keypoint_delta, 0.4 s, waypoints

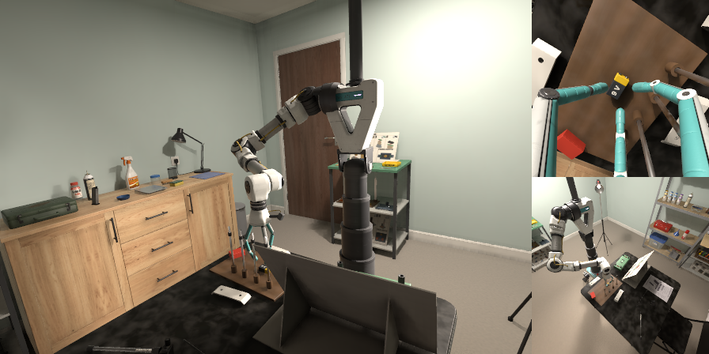R -54 530 958, 0 100 0, -65 0 -76, 43, tips 0 -28 199, 24 14 200, -24 14 199. Camera 1307, -2 22 98, 100 8 0

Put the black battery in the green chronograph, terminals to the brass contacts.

R500544499504499504498499497t500501500i499499500m501499500
